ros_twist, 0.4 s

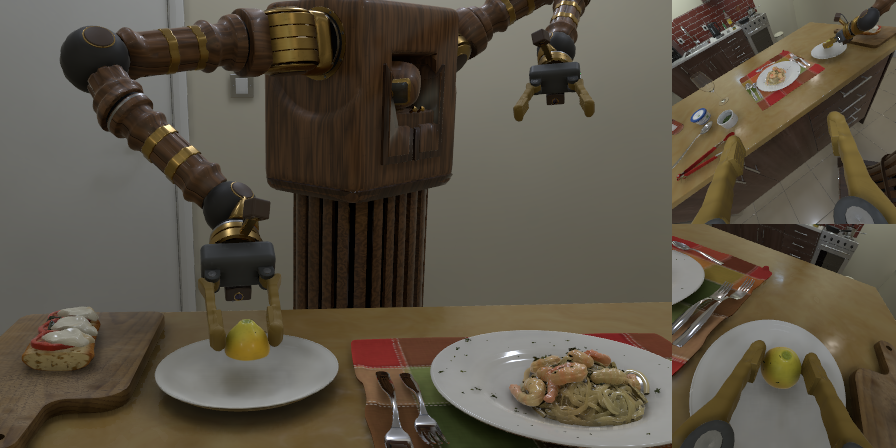R 351 -614 58, 70 -52 -49, -59 -81 0, 45. L 383 69 275, 37 -79 -49, -92 -37 -9, 100. Camera 909 -1105 339, -64 74 -21, 75 66 0

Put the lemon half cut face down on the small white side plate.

right_twist: {linear: {x: 0.002, y: 0.000, z: -0.050}, angular: {x: -0.02, y: -0.01, z: 0.00}}
right_gripper: {position: 0.040}
left_twist: {linear: {x: 0.000, y: 0.000, z: 0.000}, angular: {x: 0.00, y: 0.00, z: 0.00}}
left_gripper: {position: 0.100}
